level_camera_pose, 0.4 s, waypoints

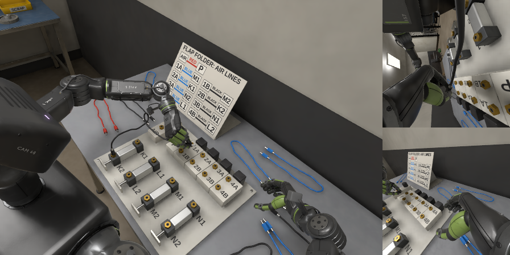R 255 668 376, -60 73 33, 47 -1 88, 60, tips 15 10 125, 21 84 125, 4 85 125, -12 85 122, -28 87 110. L 26 692 596, 75 62 -23, 28 1 96, 0, tips 17 -37 123, 16 -57 124, 7 -44 65, -10 -42 58, -21 -41 53. Base. Camera 826, 4 71 70, 100 -6 0
R564667344440573533547499588060t500500500i500500500m500500500r500500500l500500500 L506673399575562477528501596000t500500500i500500500m500500500r500500500l500500500 B500500500

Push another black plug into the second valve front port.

Rm500501500 L510680395578559478523507597000t501494498i501506498m500499498r499499498l500499499
